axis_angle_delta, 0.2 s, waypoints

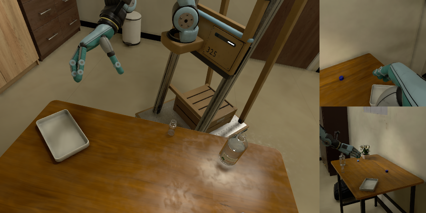R 746 187 243, 10 65 -75, 100 -5 8, 96, tips 15 -12 123, 21 106 124, 4 106 125, -13 107 122, -28 104 102. Camera 880 635 576, -45 -55 -71, -83 55 10

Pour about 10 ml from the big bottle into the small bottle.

position: -2.0 5.1 -1.5; rotation: 0.94 0.32 -0.10 5.3
